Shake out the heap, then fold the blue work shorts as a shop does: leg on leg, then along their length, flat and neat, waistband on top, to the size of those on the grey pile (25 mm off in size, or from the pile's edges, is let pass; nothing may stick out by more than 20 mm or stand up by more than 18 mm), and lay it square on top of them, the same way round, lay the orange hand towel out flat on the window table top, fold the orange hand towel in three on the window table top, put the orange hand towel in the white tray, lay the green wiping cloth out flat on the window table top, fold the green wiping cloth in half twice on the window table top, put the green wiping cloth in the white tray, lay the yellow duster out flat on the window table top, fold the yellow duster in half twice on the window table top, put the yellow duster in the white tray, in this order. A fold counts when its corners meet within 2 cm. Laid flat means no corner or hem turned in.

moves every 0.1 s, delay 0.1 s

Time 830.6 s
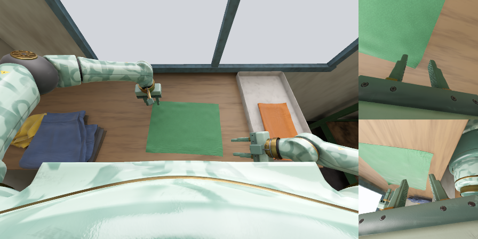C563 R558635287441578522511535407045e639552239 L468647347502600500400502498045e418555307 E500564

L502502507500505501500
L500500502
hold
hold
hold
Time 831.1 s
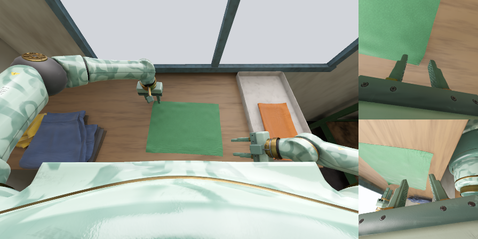C563 R558635287441578522511535407045e639552239 L469648350501600499400501504045e422557308 E500564

R499499500500501501500
R495497501500502503500
R491495503499503505500
R486493505498505508500
R482490508497507511500
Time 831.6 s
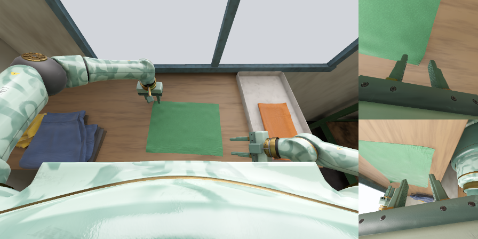C563 R556633288438575523506534406045e639553239 L469648350501600499400501504045e422557308 E500564

R478487510497508513500e497511502
R475484513497510515500
R472481516495512518500e495515504
R471477519494513520500
R470474522494514522500e493517508
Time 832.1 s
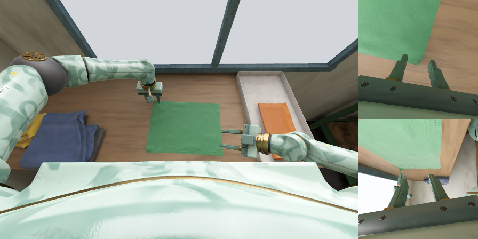C563 R543625295424557531480525405045e637559240 L468648350501600499400501504045e422557308 E500564

R470472524493515524500e491518511
R471470528491515525500e490520513
R472470530489516525500
R473470531488517525500
R474472531486516525500
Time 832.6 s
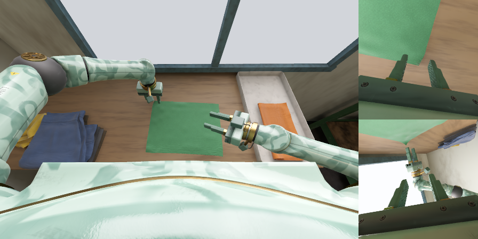C563 R528610309416528547449492414045e632569245 L469648350501600499400501504045e422557308 E500564

R475475531483515524500
R475480530481515522500
R475485528479514520500
R473491523477512517500
R471497517476509514500
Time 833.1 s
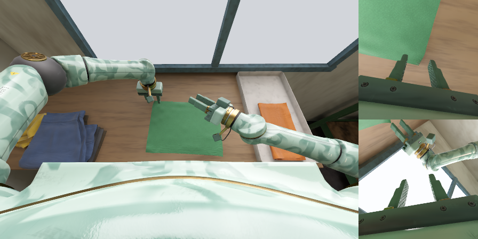C563 R515599325423514562442443441045e622580258 L469648350501600499400501504045e422557308 E500564

R468502511475507511500
R467507505473505507500e475500538
R466511498473503502500
R466514490474501498500e473492539
R467517482474498495500
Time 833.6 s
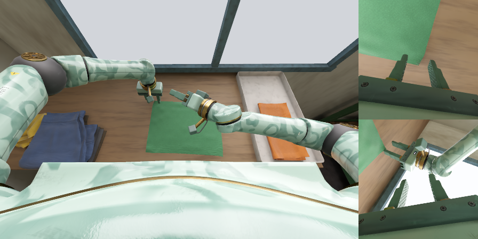C563 R497603329427534559447417482045e609583277 L469648350501600499400501504045e422557308 E500564

R472518476476497491500e473486536
R478519471478496487500
R484519467479494484500e472480533
R490519465481493482500
R498518466484493481500e473476528
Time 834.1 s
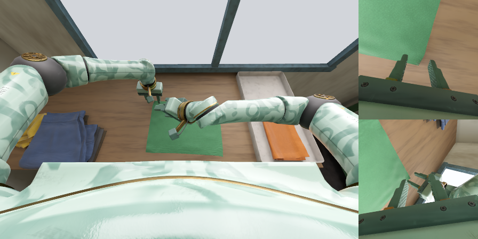C563 R485613315435568534431429510045e594576295 L469648350501600499400501504045e422557308 E500564

R505516467486493480500
R510513469488493479500
R514511472490493479500e476475519
R518508476491494480500
R520506480493495480500
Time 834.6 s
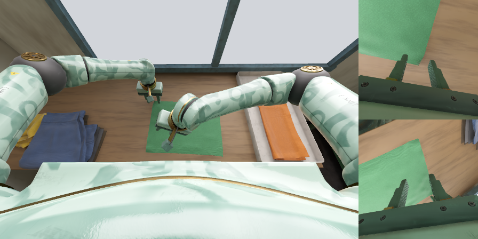C563 R489621299463592510408462512045e581564307 L469648350501600499400501504045e422557308 E500564

R520504483494495482500
R519502486496495484500
R518500488497496486500
R516499491497497488500
R512499494497498491500
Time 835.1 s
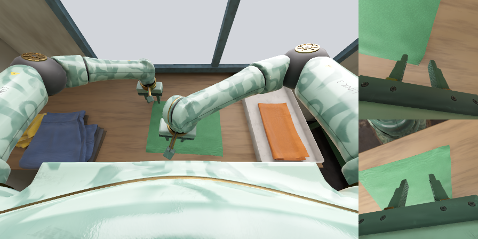C563 R500623291491600501401491506045e572554312 L469648350501600499400501504045e422557308 E500564

R508499496498498493500
R506500497
R503500498500500498500
hold
hold
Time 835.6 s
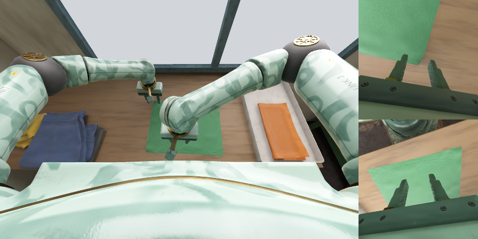C563 R503623290500600499400500504045e569551313 L469648350501600499400501504045e422557308 E500564

R494503500
R487508500
R479514501
R474519501
R473522501
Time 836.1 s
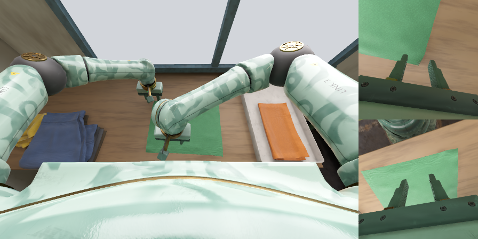C563 R497627290501600498400501504045e564553313 L469648350501600499400501504045e422557308 E500564

R474523501
R474522501
R473521502
R471521503
R470521503
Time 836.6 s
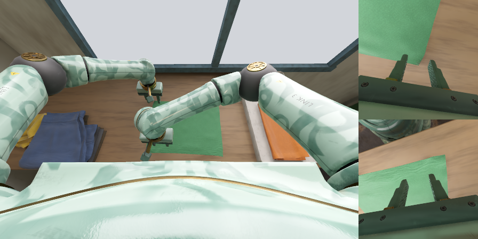C563 R482639291501600498400501504045e550563308 L469648350501600499400501504045e422557308 E500564

R471521502
R473521501
R478517501
R483512501
R491507500
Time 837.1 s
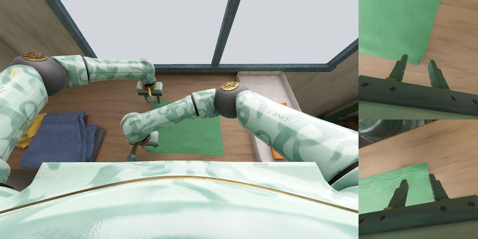C563 R468650292501600498400501504045e536570300 L469648350501600499400501504045e422557308 E500564

hold
hold
R500499500500500501500
hold
L501500500
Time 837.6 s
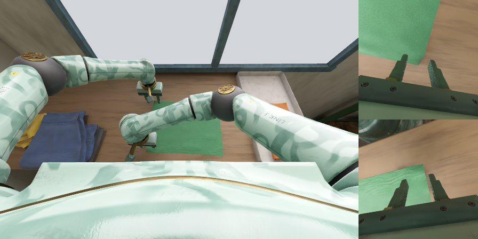C563 R467651292500600498400500504045e535572298 L469648350501600499400501504045e422557308 E500564

L503502501
L507504502
L511507503
L514510504501500499500
L516512505
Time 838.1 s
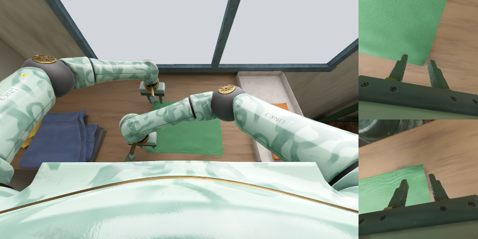C563 R467651292500600498400500504045e535572299 L472651351501600499400501504045e426559308 E500564

L516512505
R500500500 L514512503
L510511503
L504511503
L498509503
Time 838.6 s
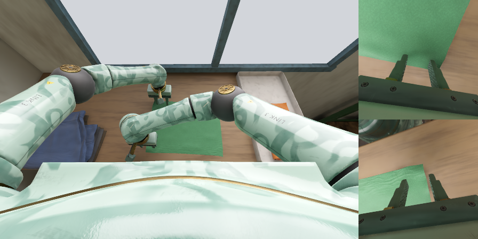C563 R467651292500600498400500504045e535572298 L479657354502600500400502504045e436565307 E500564

L494506502
L492502503
L491500503
L492500503
L493500502
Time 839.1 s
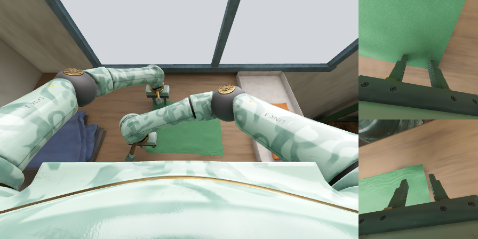C563 R467651292500600498400500504045e535572298 L475660355502600500400502504045e437567306 E500564

L495499502
L497499501
hold
hold
hold
L500501499
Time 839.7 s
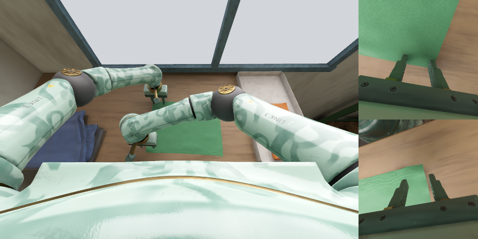C563 R467651292500600498400500504045e535572298 L473660356502600500400502504045e435567306 E500564

L500502500
L500503500
L500504499
hold
hold
hold
